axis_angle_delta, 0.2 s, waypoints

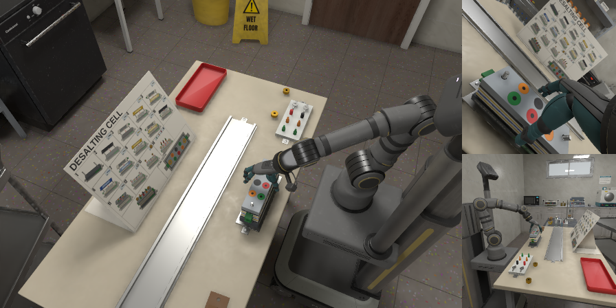R 339 188 96, -2 3 -100, 100 4 -2, 81, tips 13 -10 103, 20 89 104, 5 90 106. Base. Camera 189 754 1033, 24 -54 -80, -92 -40 0

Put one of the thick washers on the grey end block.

position: 0.0 0.0 0.0; thumb: 0.0 0.0 0.0; index: 0.0 0.0 0.0; middle: 0.0 0.0 0.0
base: 0.0 0.0 0.0
